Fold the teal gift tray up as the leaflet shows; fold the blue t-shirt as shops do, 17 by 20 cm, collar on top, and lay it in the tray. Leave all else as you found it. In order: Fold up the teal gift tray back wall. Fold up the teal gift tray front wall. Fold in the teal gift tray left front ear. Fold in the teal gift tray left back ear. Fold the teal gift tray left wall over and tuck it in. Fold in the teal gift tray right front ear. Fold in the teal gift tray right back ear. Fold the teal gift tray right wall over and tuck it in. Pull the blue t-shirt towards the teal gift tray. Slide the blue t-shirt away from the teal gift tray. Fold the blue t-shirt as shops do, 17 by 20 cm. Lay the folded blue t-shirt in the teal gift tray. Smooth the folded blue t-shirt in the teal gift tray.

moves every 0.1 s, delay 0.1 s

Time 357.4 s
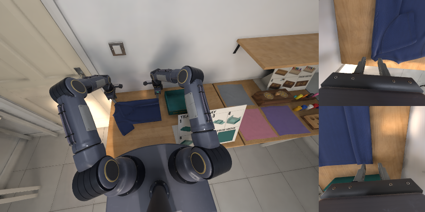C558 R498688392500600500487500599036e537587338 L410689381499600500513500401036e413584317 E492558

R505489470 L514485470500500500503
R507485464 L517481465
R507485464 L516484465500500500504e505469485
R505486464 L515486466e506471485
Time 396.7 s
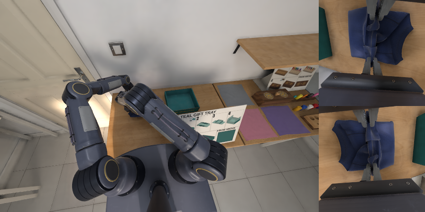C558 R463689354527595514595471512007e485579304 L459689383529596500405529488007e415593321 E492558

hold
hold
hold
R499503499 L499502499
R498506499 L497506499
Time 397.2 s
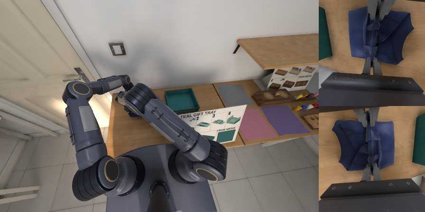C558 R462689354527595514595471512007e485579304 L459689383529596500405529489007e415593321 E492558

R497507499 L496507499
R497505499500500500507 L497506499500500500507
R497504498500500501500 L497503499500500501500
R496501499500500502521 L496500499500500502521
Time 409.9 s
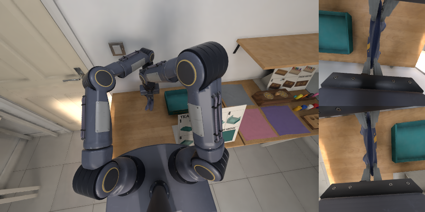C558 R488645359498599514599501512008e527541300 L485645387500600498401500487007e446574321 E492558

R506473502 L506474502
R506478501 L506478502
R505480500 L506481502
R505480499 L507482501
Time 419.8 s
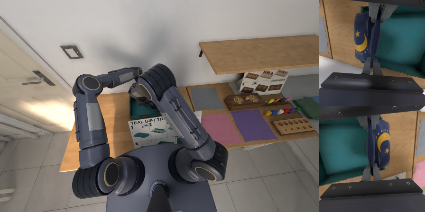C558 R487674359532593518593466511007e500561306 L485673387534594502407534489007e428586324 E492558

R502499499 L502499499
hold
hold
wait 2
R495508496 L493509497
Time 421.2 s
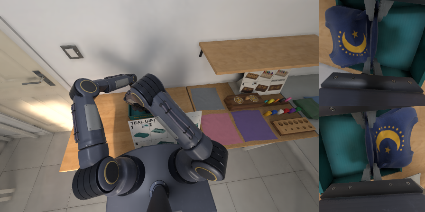C558 R474688356528594518595470511007e491573307 L470688384530595502405530489007e421592323 E492558

R480507496500500503500 L480508497500500502500
R480505496499500503500 L480507497500500503500
R482504497 L483505497500500503500
R489502498 L489503498
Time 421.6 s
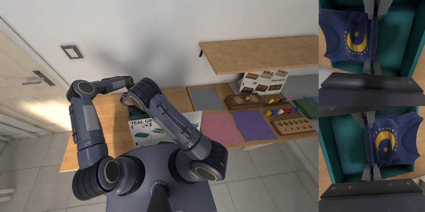C558 R466691355525595517596473511007e489577307 L462691384527596502404527489007e418593322 E492558

R496500498500500501500
R501499499
hold
hold
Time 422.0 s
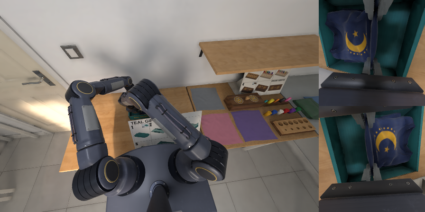C558 R465691355524596517596474511007e489577307 L461692383526596502404526489007e417593322 E492558

hold
R494501498500500503500 L494501498500500503500
R487503497500500506500 L488503496499500506500
R484505497500500508500 L485504496499500508500
R485505497499500508500 L485505497499500508500
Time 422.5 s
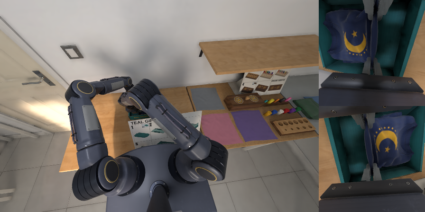C558 R461692354519597517597479511007e489578308 L457693383521598501403521489007e419592322 E492558

R485504497499500508500 L485504497499500507500
R485502498499500507500 L486503497499500507500
R487501497499500507500 L488501498499500507500
R491501498500500506500 L492501498499500506500
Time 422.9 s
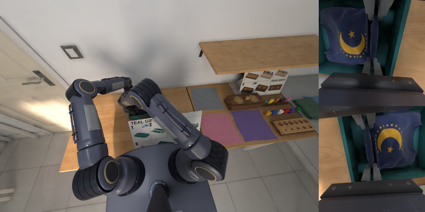C558 R454694354509598515599489512007e490579310 L451695382511599499401511488007e420591323 E492558

R496501499 L496501499
hold
L500499499
hold
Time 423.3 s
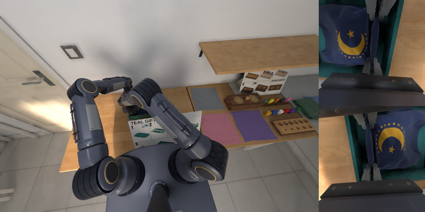C558 R453695353505599516599493512007e490579310 L449695382507600499401507488007e421591323 E492558

hold
R501499499
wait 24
R500500499499500504507 L500499499500500503507
R500500499498499506514 L499498500500500506514
R500499499498499506500 L500496500500499506500
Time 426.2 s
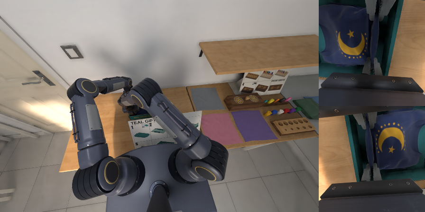C558 R452695353502599515599496512007e492578312 L449695382505600499401505488007e423590324 E492558

R500497498499500504500 L501495499500499504511
R500493499 L500493499500500502500
R500489499 L501490499
R500483498 L501483499
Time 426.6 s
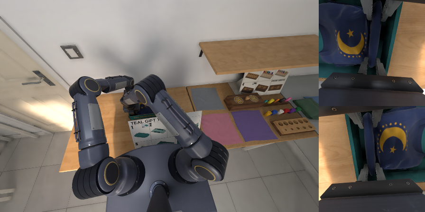C558 R452693353498599514599501512021e494576312 L448693382500600499401500488022e425588323 E492558

R501477497500500500503 L502478499
R501474498 L501474500500500500505
R501471498500500500506 L502471500500500500508
R506465495 L505465502
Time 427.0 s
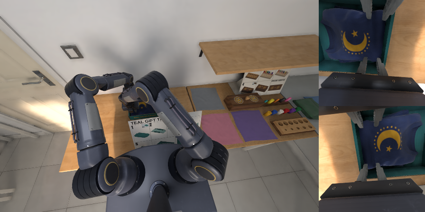C558 R452684353498599514599501512030e497568310 L448684382500600499401500488030e424581321 E492558

R510463492 L508464503
R508475494 L506475503
R504491497
hold
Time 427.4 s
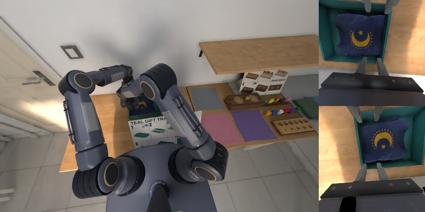C558 R454672351498599514599501512030e501561307 L450672384500600499401500488030e425577320 E492558

hold
R513491503499498500505 L491493495500495500505
R525483506498497499510 L482487492501490500510
R532479509497497499500 L477484490501488501500
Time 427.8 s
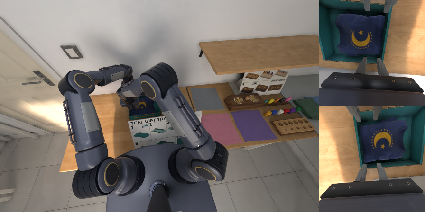C558 R458670352498599512599501514030e506558308 L448671382500600499401500483030e423574317 E492558

R531480508497496499514 L478485489500488501515
R531480509497496499500 L479485490500489500500
R532480508497496499503 L479486489501488500518
R537483508498495499500 L476486484501486500500
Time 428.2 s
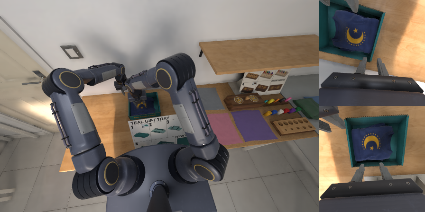C558 R470662355498600508598500519048e518552310 L438665379500600500406500466044e418568311 E492558

R543487507498494499503 L473487479500484500503
R545490506498493499500 L471488476500484500500
R545491506498493499503 L471489476500484500503
R544491506498493499500 L470488475500484500500
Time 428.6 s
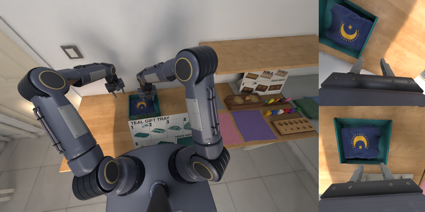C558 R488657358499600505596500528054e531547311 L426659370500600501416500446054e412560302 E492558

R545491507498493499503 L468488474499483500503
R545490508498493499500 L469487475499483500500
R546490510498493499503 L470487475500484500503
R546491509498493500500 L471487475500483500500
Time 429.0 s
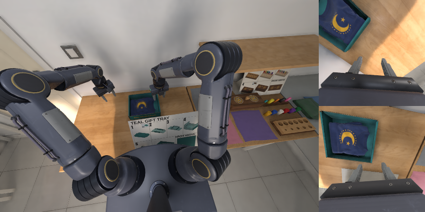C558 R507653362500600502592500538060e544545310 L413655360500600500432500427060e407554292 E492558

R542492508499494500500 L474489477500485500500
R527495505499496499500 L484493485499490500500
hold
hold
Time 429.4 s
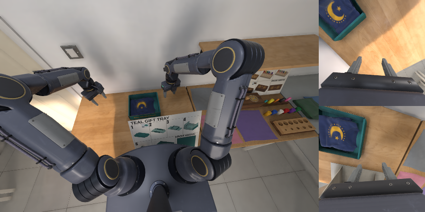C558 R520650365500600500589500545060e551545310 L404651353500600500446500416060e406551287 E492558

hold
R492504494500493500497
R484509490500485500494
R479511487500481500500
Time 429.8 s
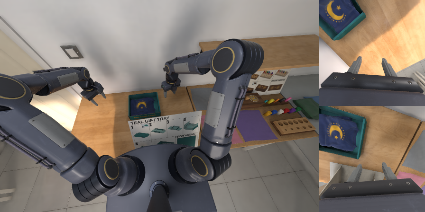C558 R518652364500600500586500551059e550545311 L404651353500600500446500416060e406551287 E492558

R479511487501481500500
R481511487500481501497
R482511487500481501494
R483511487500481500500
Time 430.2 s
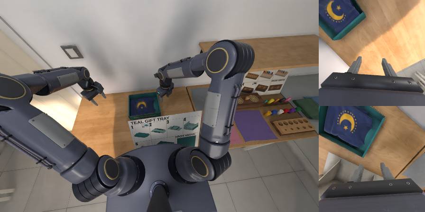C558 R510657359500600500569500573048e547547313 L404651353500600500446500416060e406551287 E492558

R482509487500481500500
R481509488500482500500
R482510488500482500495
R481512488500481500500
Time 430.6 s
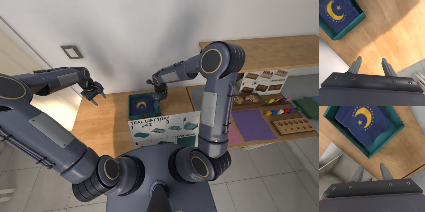C558 R502661354500600500547500589043e543549315 L404651353500600500446500416060e406551287 E492558

R481512489500481501497
R481511489500481501500
R481510489500481500497
R481510488501481500500
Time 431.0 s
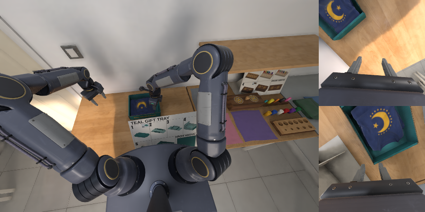C558 R493666350500600500520500598037e538552318 L404651353500600500446500416060e406551287 E492558

R481511488501482500497
R482511488500482500500
R483512489500483500500
R489514493500489501500
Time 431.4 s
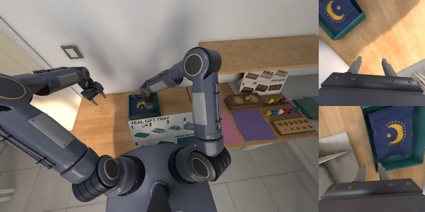C558 R484672345501600500490500599034e533556320 L404651353500600500446500416060e406551287 E492558

R495516497
R498518499
R497517499
R499510499
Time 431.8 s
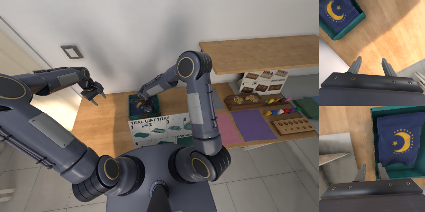C558 R482678344500600500486500599034e529561323 L404651353500600500446500416060e406551287 E492558

R500503499
hold
hold
R490504497
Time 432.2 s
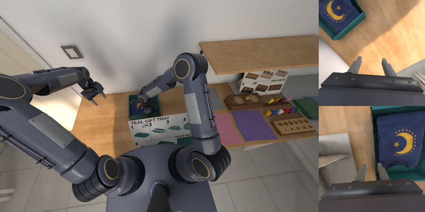C558 R482680344500600500487500599034e528561323 L404651353500600500446500416060e406551287 E492558

R478508495
R472509495
R474509497
R483510498
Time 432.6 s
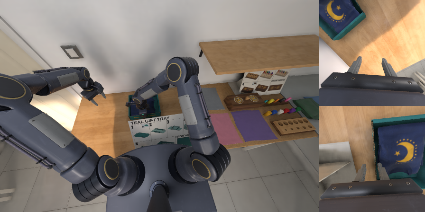C558 R472684343500600500487500599034e520566324 L404651353500600500446500416060e406551287 E492558

R492512498
R497512499
R497512499
R497512498
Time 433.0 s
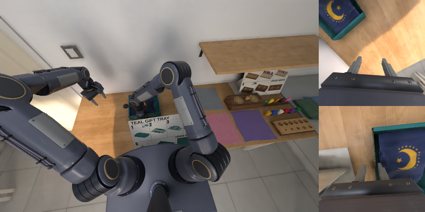C558 R468689342500600500487500599034e516570325 L404651353500600500446500416060e406551287 E492558

R498512497
R500513496
R500512497
R501511498
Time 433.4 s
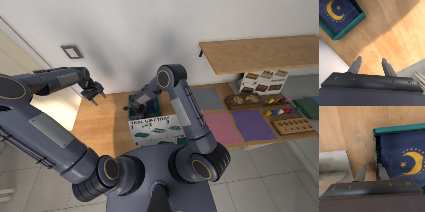C558 R468695341500600500487500599034e513574326 L404651353500600500446500416060e406551287 E492558

R501509499
R502508500
R502508500
R502507500
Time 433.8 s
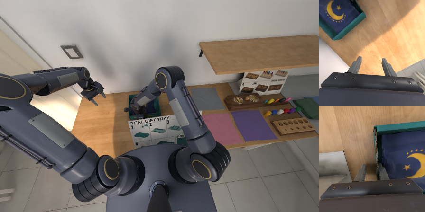C558 R468699341500600500487500599034e512577326 L404651353500600500446500416060e406551287 E492558

R502506500
R503504501
R504501502
R505499503
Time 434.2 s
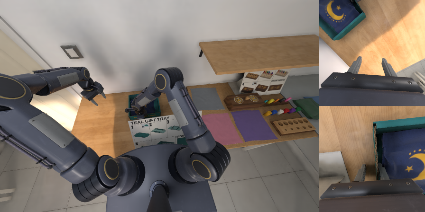C558 R469701342500600500487500599034e512578327 L404651353500600500446500416060e406551287 E492558

R505499503
R505499503
R505499503
R506499503
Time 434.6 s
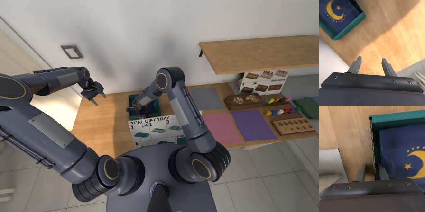C558 R470701344500600500487500599034e513578328 L404651353500600500446500416060e406551287 E492558

R508499502
R510499502
R511500502
R511500502
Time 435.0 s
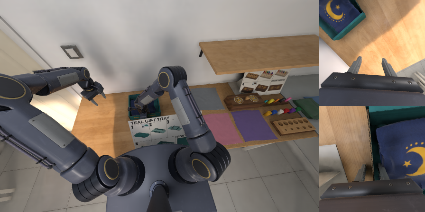C558 R474701345500600500487500599034e516577329 L404651353500600500446500416060e406551287 E492558

R512500501
R512500501
R511500502
R511499502
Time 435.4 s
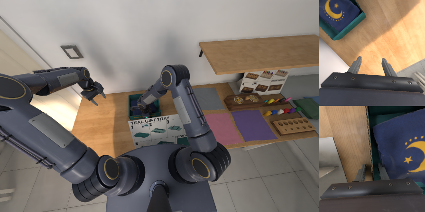C558 R478701346500600500487500599034e518576329 L404651353500600500446500416060e406551287 E492558

R511498502
R508499501
hold
hold
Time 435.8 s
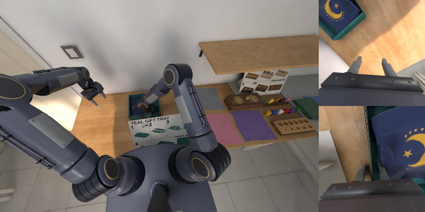C558 R481701346500600500487500599034e520576330 L404651353500600500446500416060e406551286 E492558

hold
R501498497
R501497494
R502496493
R502496494
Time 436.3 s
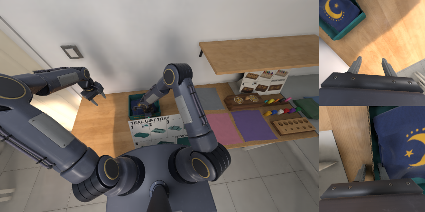C558 R481700345500600500487500599034e520575329 L404651353500600500446500416060e406551286 E492558

R501492496
R500487497
R500484498
R500483499
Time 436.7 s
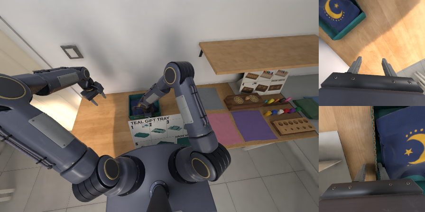C558 R481696344500600500487500599034e521571328 L404651353500600500446500416060e406551287 E492558

R500482499
R501481499
R502477499
R501472500
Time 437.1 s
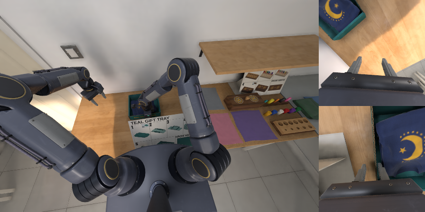C558 R481687344500600500487500599034e525565325 L404651353500600500446500416060e406551287 E492558

R502470501
R503470503500500500505
R504472510
R504474517500500500510
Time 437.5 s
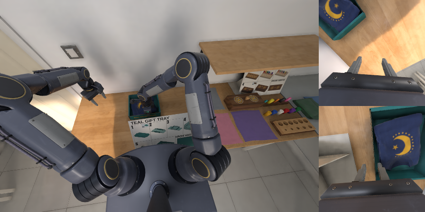C558 R482675346500600500487500599034e530559322 L404651353500600500446500416060e406551287 E492558

R505475522
R506477521500500500516
R506476521
R507473521500500500505
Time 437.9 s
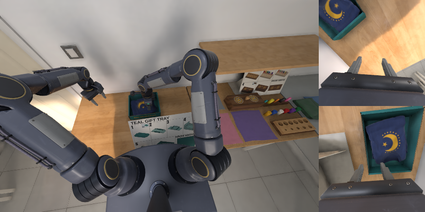C558 R484665355500600500487500599050e536557322 L404651353500600500446500416060e406551287 E492558

R507473521
R507473522500500500505
R506475521
R505476520
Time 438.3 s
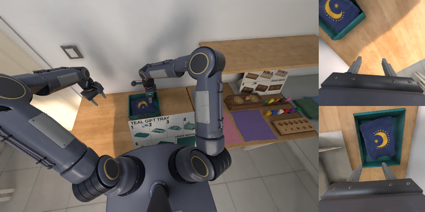C558 R487654364500600500487500599060e540556321 L404651353500600500446500416060e406551286 E492558

R503485512
hold
hold
hold
hold
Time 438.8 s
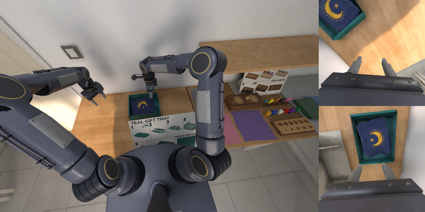C558 R487650368500600500487500599060e540556322 L404651353500600500446500416060e406551286 E492558

R496510489500500500495
R492520480500500500490
R490525475
R489524476500500500491
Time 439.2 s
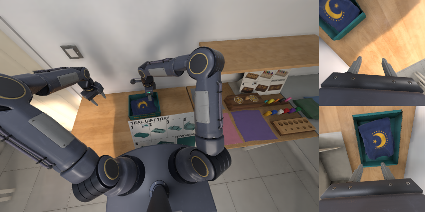C558 R484658360500600500487500599044e538556322 L404651353500600500446500416060e406551286 E492558

R490526475
R491528473500500500495
R492525474
R491523475500500500495
